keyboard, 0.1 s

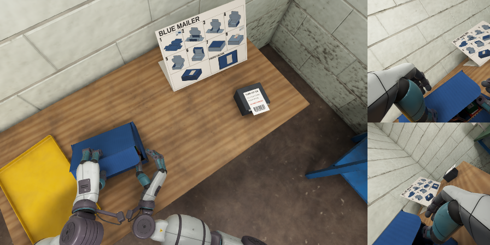R -161 872 165, -49 13 86, 87 -6 50, 23, tips 21 36 153, 30 80 155, 6 80 155. L -301 792 120, -11 88 47, 21 48 -85, 52, tips 21 -22 154, 30 -94 154, 5 -94 154. Base. Camera 978, 0 94 33, 100 0 0

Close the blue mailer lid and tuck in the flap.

R> d9 r1 s2 q1 z2 thumb 0 1 0 middle 0 -1 0 L> x1
